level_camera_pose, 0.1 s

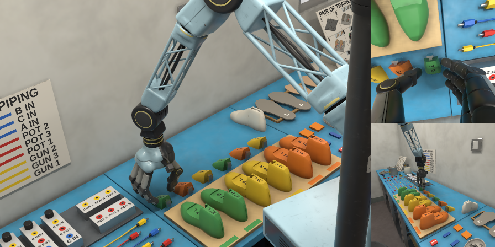R -174 1017 1263, -3 100 -1, -88 -3 -47, 50, tips 0 -39 176, 30 27 178, 0 35 178, -30 44 178. Camera 1067, -5 53 85, 100 9 0
R457754566497600499412497453050t500500500i500500500m500500500r500500500

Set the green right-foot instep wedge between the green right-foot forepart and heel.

R457758566497600499411497454050
